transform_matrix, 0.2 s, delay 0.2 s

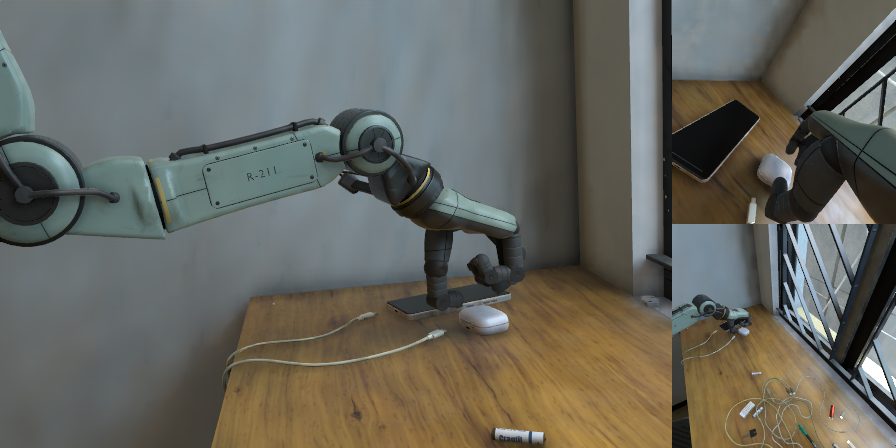R 610 -271 36, 10 -5 -99, 89 -44 11, 26, tips 22 25 129, 22 87 131, 8 52 90, -13 48 79. Camera -128 -731 302, 72 67 -18, 67 -74 -9
matrix: 0.445 0.890 0.098 0.610 0.895 -0.443 -0.049 -0.271 -0.001 0.109 -0.994 0.036; gripper: 0.026; thumb: 0.022 0.025 0.129; index: 0.022 0.087 0.131; middle: 0.008 0.052 0.090; ring: -0.013 0.048 0.079

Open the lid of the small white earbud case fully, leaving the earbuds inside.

matrix: 0.446 0.890 0.095 0.609 0.895 -0.444 -0.048 -0.273 0.000 0.107 -0.994 0.019; ring: -0.014 0.048 0.080
